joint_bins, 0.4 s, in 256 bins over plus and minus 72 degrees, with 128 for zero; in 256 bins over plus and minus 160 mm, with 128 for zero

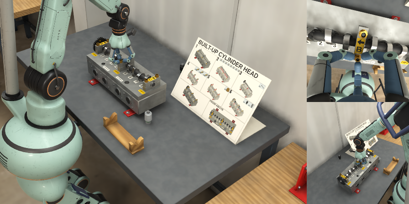R joints -13 6 120 -3 45 124, 366 85 994, 1 0 -100, -32 -95 0, 18, tips 0 -17 132, 15 8 132, -15 9 132. Torso joints 265. Base. Camera -476 -1208 1988, 49 61 -62, 79 -62 1

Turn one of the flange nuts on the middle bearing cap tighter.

128 128 129 128 127 57 35 128 127 129 128 128 128 128 128 128 128 128 128 128
